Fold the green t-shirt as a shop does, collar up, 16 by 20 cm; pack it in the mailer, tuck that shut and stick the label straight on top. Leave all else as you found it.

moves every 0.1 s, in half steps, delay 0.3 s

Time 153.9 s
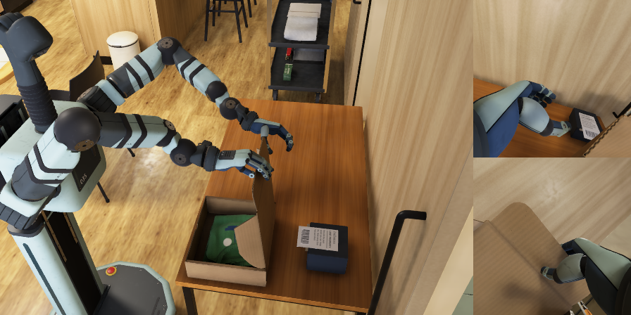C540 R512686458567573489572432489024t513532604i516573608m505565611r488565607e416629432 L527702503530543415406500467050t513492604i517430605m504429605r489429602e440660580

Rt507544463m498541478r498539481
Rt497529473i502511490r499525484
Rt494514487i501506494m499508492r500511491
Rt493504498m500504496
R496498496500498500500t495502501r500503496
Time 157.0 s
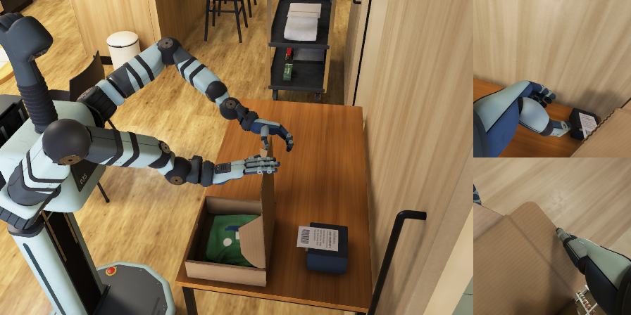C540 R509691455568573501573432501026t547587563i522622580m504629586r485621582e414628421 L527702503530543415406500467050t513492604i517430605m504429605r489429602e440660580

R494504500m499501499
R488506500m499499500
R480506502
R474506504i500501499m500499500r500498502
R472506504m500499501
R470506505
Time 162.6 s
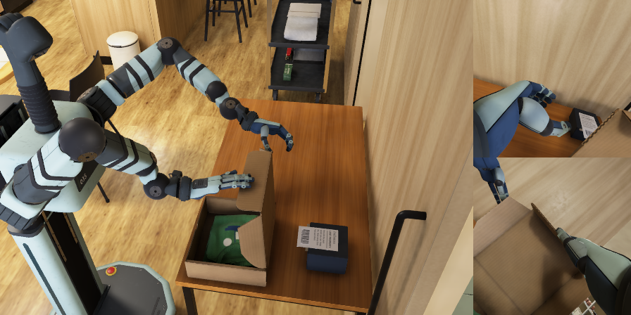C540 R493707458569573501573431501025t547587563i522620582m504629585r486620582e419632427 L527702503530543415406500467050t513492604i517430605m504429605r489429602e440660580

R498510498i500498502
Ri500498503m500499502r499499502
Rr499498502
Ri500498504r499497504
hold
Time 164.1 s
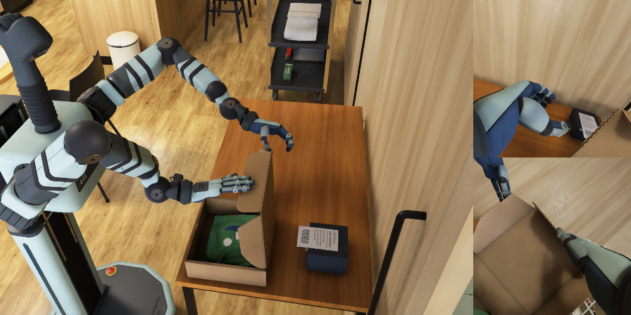C540 R493710458569572501572431501026t547587563i522621581m504629585r485623581e421635428 L527702502530543415406500467050t513492604i517430605m504429605r489429602e440660580

R496502500
R496494498m500498502
R494488496
R494484494
R492482492i500499501r500497503
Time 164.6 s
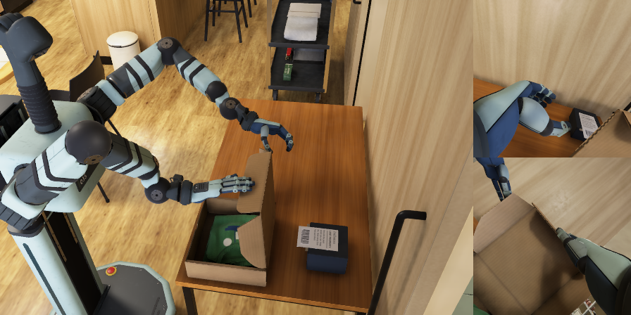C540 R493710458569572501572431502025t547587563i522620582m503629586r485621582e421635428 L527702503530543415406500467050t513492604i517430605m504429605r489429602e440660580

R490482490m500501499
R490482488
R490482488
R488482486504500502500
R486482482512502504500i499500500
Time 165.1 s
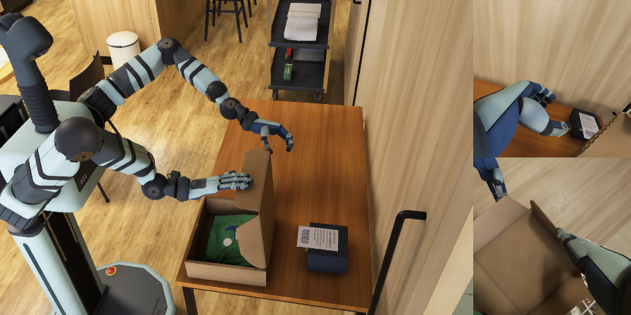C540 R492705456568573501573432502024t547587563i523619583m503628587r486619584e418631426 L528702503530543415406500467050t513492604i517430605m504429605r489429602e440660580

R482482476518502504500r499500500
R475484470522502506500i500501499r499501499
R473484464524502506500
R471484460524502506500i500501499r499501499
R469486459522502508500i500501499r500501499
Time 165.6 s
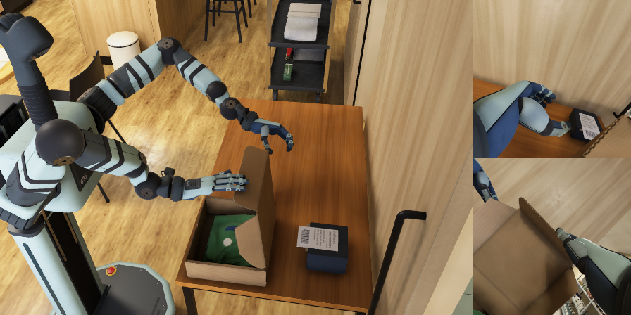C540 R489701451566574507575434495024t547587563i522619583m503628586r485619585e412627418 L528702503530543415406500467050t513492604i517430605m504429605r489429602e440660580

R471488456522502508500r500502499
R477490454524502506500r500502498
R485494454524502506500r500501499
R491496454524502506500
R499500454526500508500
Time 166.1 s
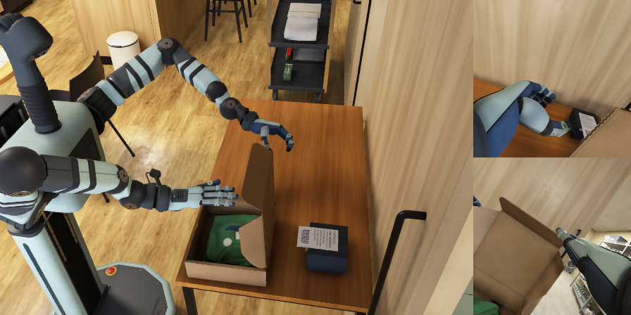C540 R481697440562575522579442479025t547587563i523620581m503629586r485622582e399627398 L527702502530543415406500467050t513492604i517430605m504429605r489429602e440660580

R505502450528502508500
R509504446526502508500
R511504444526502508500
R513506446526502508500
R515506450526502506500
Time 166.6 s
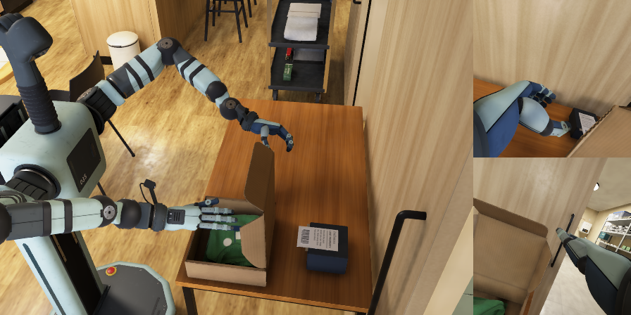C540 R481697427558572540581454465025t547587563i523620581m503629586r485622582e387639377 L527702502530543415406500467050t513492604i517430605m504429605r489429602e440661580

R517508456526504506500
R519508462524504508500
R521508470524502508500
R526508478522502506500
R534510481522502506500
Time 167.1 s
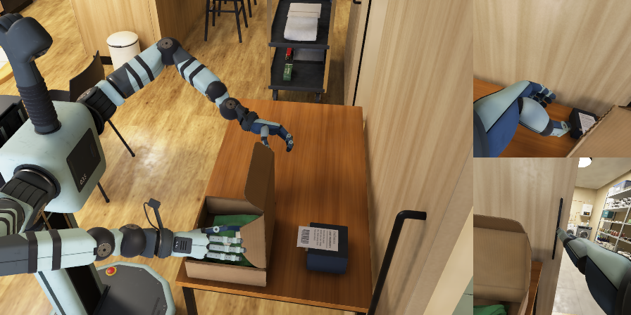C540 R486698414554563555583470453025t547587563i523620581m503629586r485622582e381650367 L527702502530543415406500467050t513492604i517430605m504429605r489429602e440661580

R542512483522502506500
R548512485520504506500
R552512489520504506500
R554512491518502506500
R554512495518502504500
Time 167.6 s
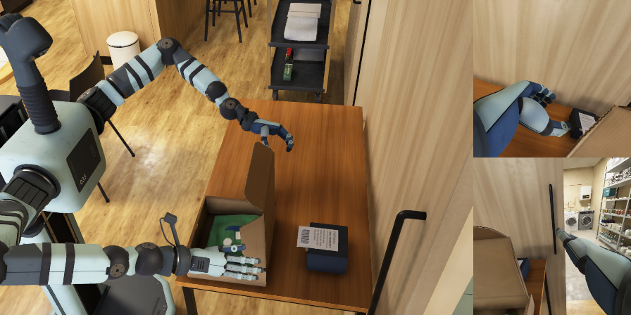C540 R496701408551554567584486447025t547587563i523620581m503629586r485622582e386654367 L527702502530543415406500467050t513492604i517430605m504429605r489429602e440660580

R552512497518502504500
R540510497514502504500
R518504500
hold
hold
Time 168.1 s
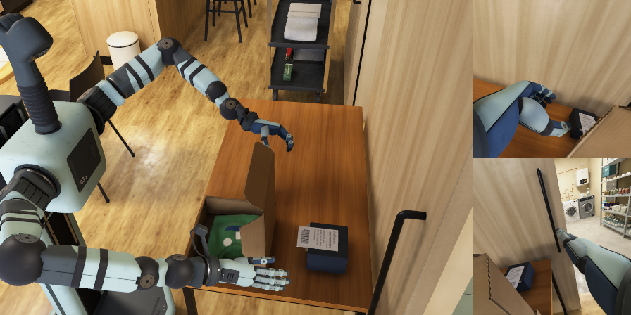C540 R511705407550544575583500445025t547587563i523620581m503629586r485622582e400657372 L528702502530543415406500467050t513492604i517430605m504429605r489429602e440660580

hold
hold
R500500500
R500498502
hold
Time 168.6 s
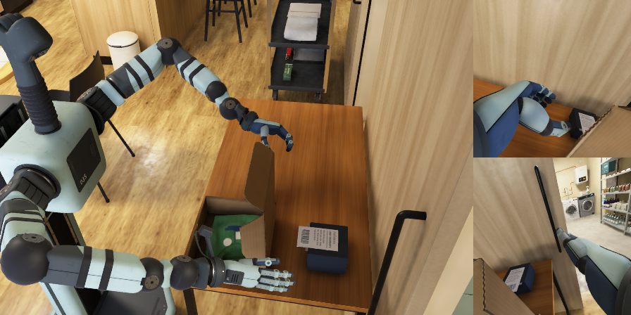C540 R512705407550543575583501444025t547587563i523620581m503629586r485622582e402658373 L527702502530543415406500467050t513492604i517430605m504429605r489429602e440660580

R498498502
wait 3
Rt508495502i499497504m500499501
Rt519476515i498489511m500491508r501496504
Rt514450531i496477519m500477516r502489511
Rt488429538i496476517m500472516r504478516
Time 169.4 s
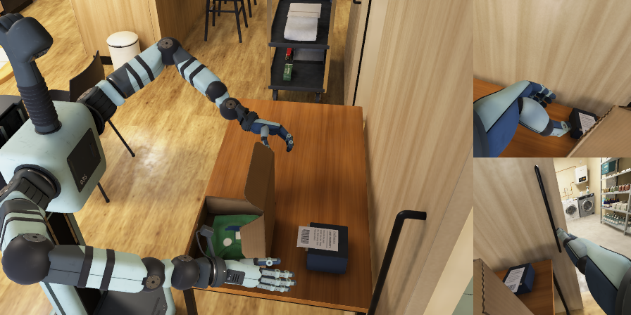C540 R513705407550543575583501444025t547587563i523620581m503629586r485622582e403658373 L527702502530543415406500467050t513492604i517430605m504429605r489429602e440660580

Rt452427529m500472511r504478514
Rt453447513i499489506m500482505r502484509
Rt471475502i500494503r501488505
Rt491487497
R498496500t494499499i500497501m500497500r500494501
